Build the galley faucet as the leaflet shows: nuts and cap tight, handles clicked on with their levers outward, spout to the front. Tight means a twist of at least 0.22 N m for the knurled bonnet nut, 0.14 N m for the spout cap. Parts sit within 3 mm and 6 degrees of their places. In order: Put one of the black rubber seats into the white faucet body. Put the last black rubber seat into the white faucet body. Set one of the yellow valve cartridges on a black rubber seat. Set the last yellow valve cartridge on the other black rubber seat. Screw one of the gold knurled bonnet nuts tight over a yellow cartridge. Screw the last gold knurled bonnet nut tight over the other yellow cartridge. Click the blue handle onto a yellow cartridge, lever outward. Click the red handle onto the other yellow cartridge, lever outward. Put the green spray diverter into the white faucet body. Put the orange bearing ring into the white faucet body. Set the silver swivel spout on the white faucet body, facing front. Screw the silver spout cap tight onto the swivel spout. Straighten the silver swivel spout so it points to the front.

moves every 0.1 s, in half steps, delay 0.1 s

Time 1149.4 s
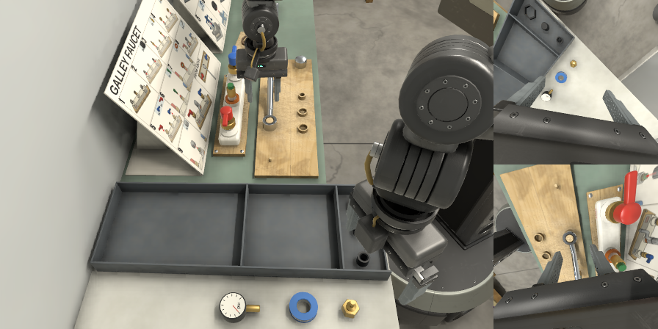C552 R499669429500600500400500503053e508573485 L536635310500600500543500410110e595558299

R513552492
R507540498
R504530498
R500516500
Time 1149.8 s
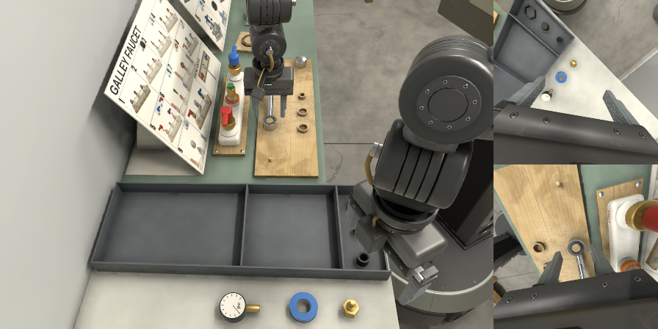C552 R502679428500600500400500506053e508581481 L536635310500600500543500410110e595558299

hold
hold
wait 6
R500504500
R500510500
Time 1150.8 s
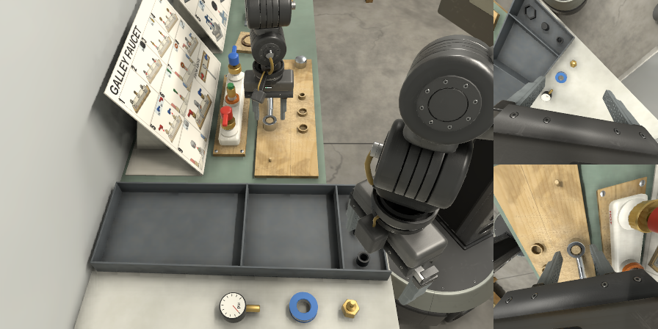C552 R502680428500600500400500506053e508582481 L536635310500600500543500410110e595558299

R500518500
R500524500
R500524500
R499520502
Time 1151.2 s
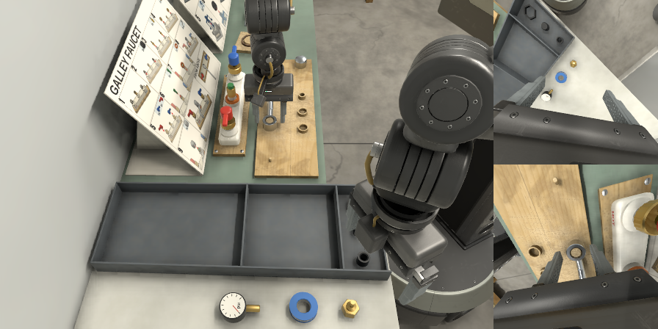C552 R502684428500600500400500506053e507584480 L536635310500600500543500410110e595558299

R499514502
R500510500
hold
hold
